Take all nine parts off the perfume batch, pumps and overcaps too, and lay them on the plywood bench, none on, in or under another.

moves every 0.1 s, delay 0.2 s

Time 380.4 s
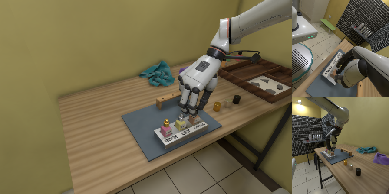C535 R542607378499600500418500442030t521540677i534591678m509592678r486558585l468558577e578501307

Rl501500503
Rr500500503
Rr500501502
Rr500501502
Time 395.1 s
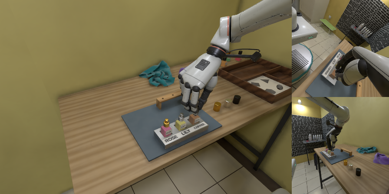C535 R542606378499600500419499442009t521549676i534582678m508576677r486561580l469560572e578501307

hold
hold
hold
hold
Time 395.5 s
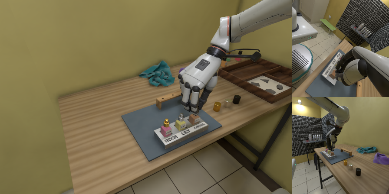C535 R542606378499600500418499442009t520548677i534581678m508576677r486561579l469560572e578501307

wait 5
R501498499
R501496500
R501494500
R500494499
R500494499
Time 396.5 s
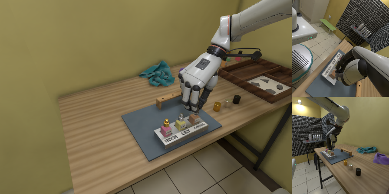C535 R542605378499600500418499442009t520548677i534581678m508576677r486561579l469560572e578501307

R500493499
R500493499
R500494500
R501494500
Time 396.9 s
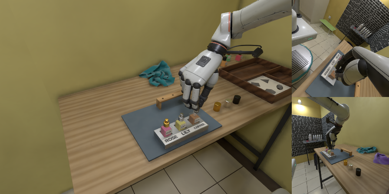C535 R542602378499600500418499442009t520548677i534581678m508576677r486561579l469560572e578500306

R501493500t504512496m500499500
R501493499
R500494499
R500494499
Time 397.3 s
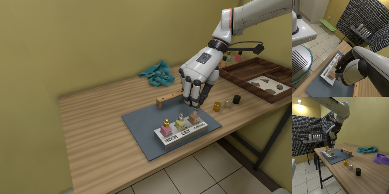C535 R542600378499600500418499442009t521548676i534581678m508576678r486561579l469560572e578500305

R500494499
R500494499
R500494499
R500494499
